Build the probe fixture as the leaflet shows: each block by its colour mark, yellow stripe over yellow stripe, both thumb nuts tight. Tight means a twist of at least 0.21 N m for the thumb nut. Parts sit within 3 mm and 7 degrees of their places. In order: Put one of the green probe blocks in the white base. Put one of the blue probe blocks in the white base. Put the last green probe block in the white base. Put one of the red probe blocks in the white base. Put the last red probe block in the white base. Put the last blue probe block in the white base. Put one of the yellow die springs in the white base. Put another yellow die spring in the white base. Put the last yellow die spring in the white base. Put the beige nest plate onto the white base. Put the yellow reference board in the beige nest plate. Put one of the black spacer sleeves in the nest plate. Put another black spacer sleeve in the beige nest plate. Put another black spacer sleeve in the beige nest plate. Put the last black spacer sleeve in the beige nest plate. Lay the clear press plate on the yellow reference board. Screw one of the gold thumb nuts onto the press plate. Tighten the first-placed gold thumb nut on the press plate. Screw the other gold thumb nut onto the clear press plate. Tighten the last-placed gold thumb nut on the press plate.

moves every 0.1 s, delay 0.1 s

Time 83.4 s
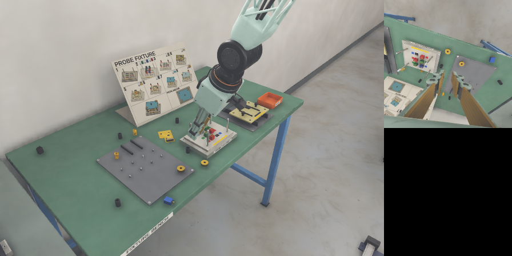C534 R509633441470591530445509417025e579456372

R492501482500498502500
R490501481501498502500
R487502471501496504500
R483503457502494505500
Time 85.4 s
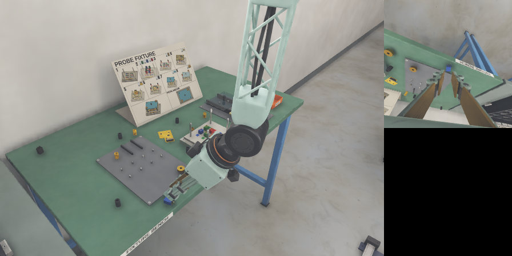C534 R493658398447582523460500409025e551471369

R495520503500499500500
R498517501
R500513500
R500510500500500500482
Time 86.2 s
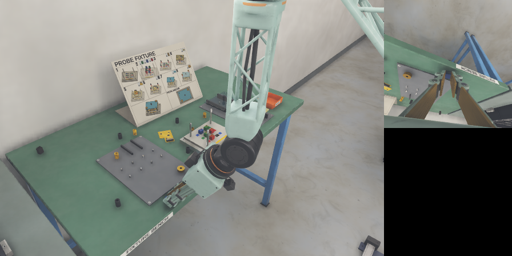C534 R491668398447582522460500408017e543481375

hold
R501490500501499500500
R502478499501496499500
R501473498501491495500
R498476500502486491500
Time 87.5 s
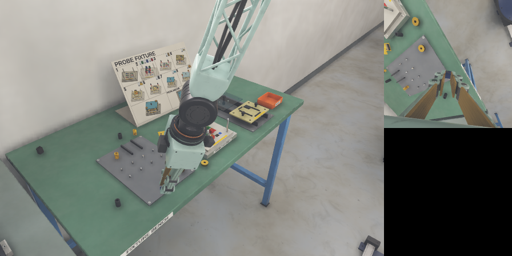C534 R487654399473595516514521403017e552466360

R489498505507485484500
R490500504508486484500
R490500504510487484500
R491501504511487484500
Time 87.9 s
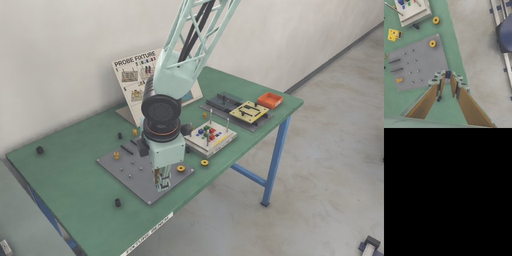C534 R482652401494597522544523413017e546470356

R491502503512487484500
R491503503512488484500
R491504502512488484500
R493505502513488484500
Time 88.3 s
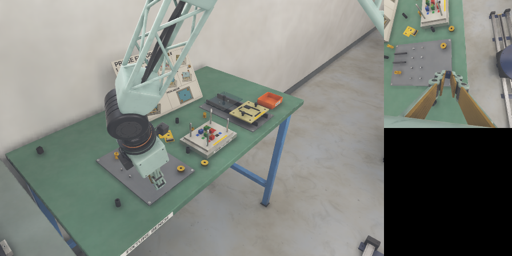C534 R478653403510592537565522427017e534477350

R494505502514489484500
R494506502514489484500
R494508501513489483500
R495510500514489483500
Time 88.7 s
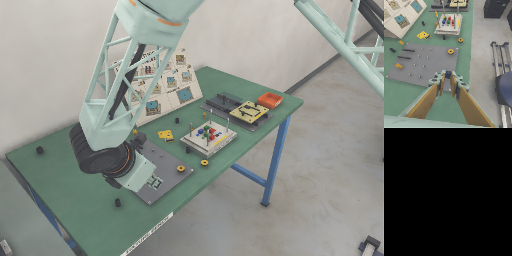C534 R476655404523580555580516443017e522487342

R497512500513490484500
R498513500512491485500
R499514501510493488500
R499515500508495491500
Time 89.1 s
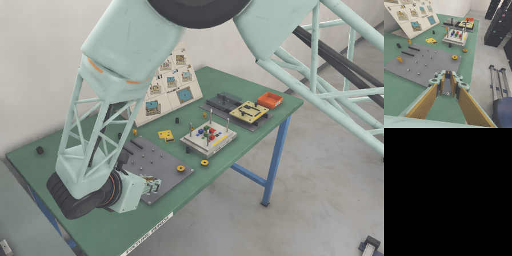C534 R474659405531564570590504456017e509502335

R500514499505497494500
R500512499
R500507500500499500500
hold
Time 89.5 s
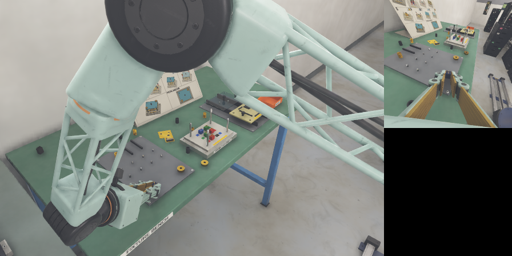C534 R474664404533557575591500459017e502512332

R501500500
hold
hold
R500502500
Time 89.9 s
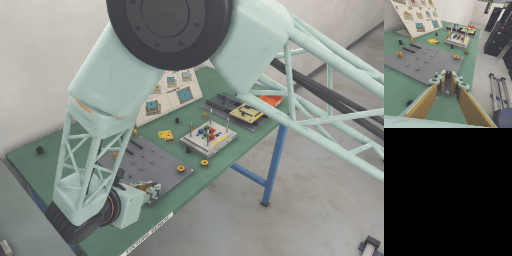C534 R474664405532557575592501460017e502512332

R500505500499500500500
R500506500
R500504501
hold
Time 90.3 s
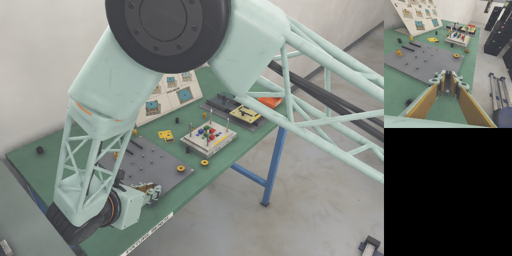C534 R474666405533558575592500460017e502513332

R500501500
hold
hold
R500501500499501500514
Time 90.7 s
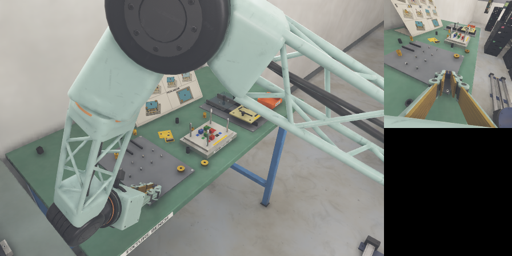C534 R474666405533558575592500460017e501513332

R500501500499501500511
hold
hold
hold
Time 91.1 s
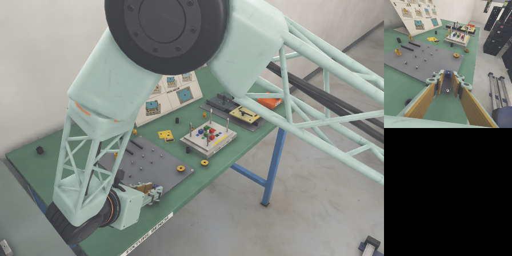C534 R474667405533558574591500459028e501514333

hold
R500494500
R499484498498500502500
R499476497493501503505
R500474499487503503500
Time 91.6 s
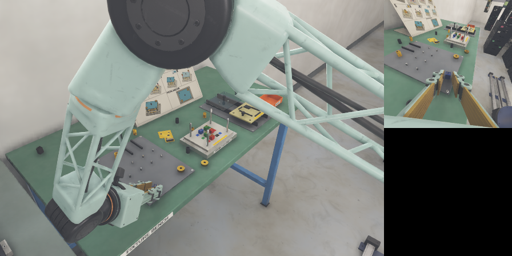C534 R474664404533559574591500459028e503510332

R501480501481505503500
R502486502478505504500
R502490504477504506497
R502494506477503507500
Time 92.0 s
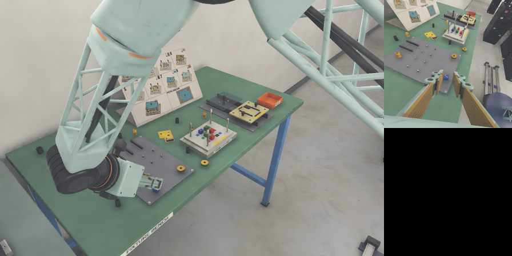C534 R474655404533576556589494456033e515495340

R502496507478502509500
R503499507479501510500
R503499507480500511500
R502501507481500512500
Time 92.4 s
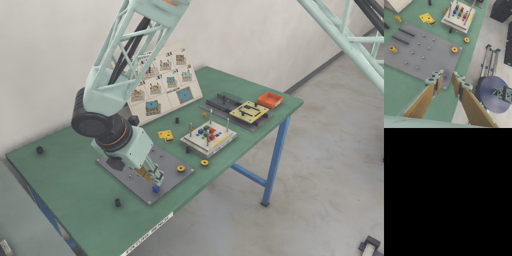C534 R475653406526591533589491455030e527486353

R502502506483500512500
R502504505486499512500
R501506504489499511500
R501506503492499509500
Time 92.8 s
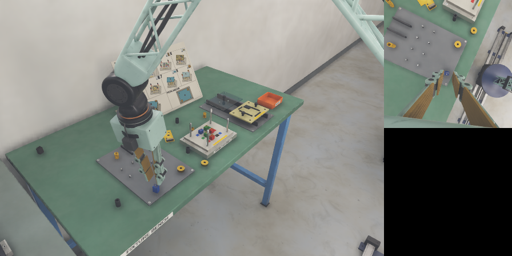C534 R476654409510599509591495459030e537481365

R500506502495500507500
R500507501497500504500
R501506500
R501504500499500500500
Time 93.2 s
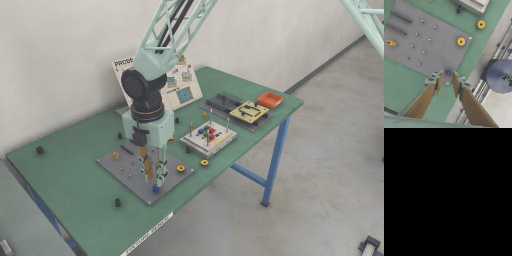C534 R476656410500600501591500459030e540481370

R500500500
hold
hold
R500508500
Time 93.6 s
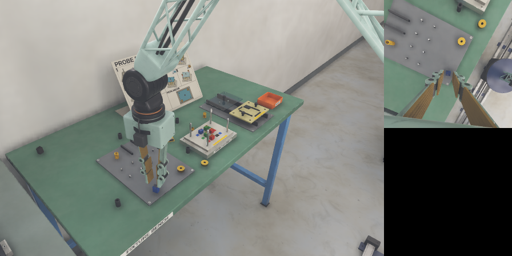C534 R477657410500600500591500460030e540481371

R500515500
R500516500500499500500
R500510500500499501477
R500505500
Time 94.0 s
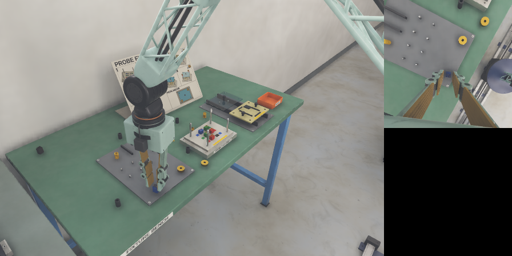C534 R477662410500600500592500460030e538484372

R500503500
hold
hold
hold
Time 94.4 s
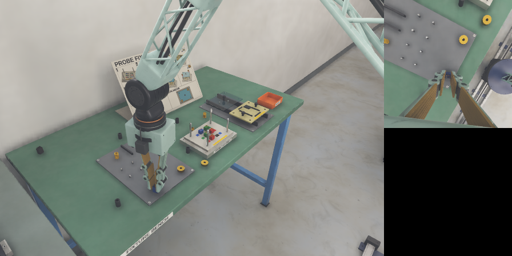C534 R477663410500600500592500460017e538485373

hold
R502489502
R504479505500501500500
R509476511499505500500
R513481518499511500500
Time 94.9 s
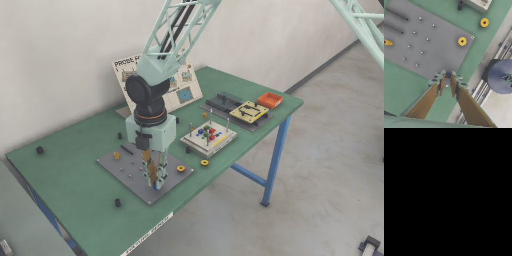C534 R477659411499600500592501460017e540482372

R519485525499519499500
R524486530500526499500
R527487535500529499500
R530485537500530499500
